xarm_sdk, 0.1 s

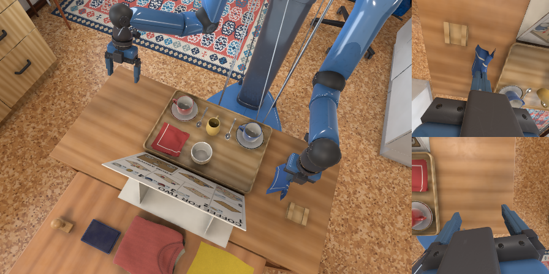R 431 -480 137, 34 0 -94, 17 -98 6, 94. L 549 228 139, -1 1 -100, -1 -100 -1, 2. Base. Camera 891 6 926, -41 -11 -91, -40 91 7
right.set_servo_cartesian([430.6, -479.6, 136.5, 176.2, -19.4, 10.8])
right.set_gripper_position(850)
left.set_servo_cartesian([548.8, 228.4, 139.4, -179.4, 0.4, -0.6])
left.set_gripper_position(20)
base.move(0.0, 0.0, 0.0)

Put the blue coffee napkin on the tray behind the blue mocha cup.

right.set_servo_cartesian([430.5, -479.8, 136.5, 176.2, -19.4, 10.8])
left.set_servo_cartesian([550.9, 220.3, 131.1, -178.4, 0.1, -0.6])
left.set_gripper_position(0)
base.move(0.0, 0.1, 0.0)
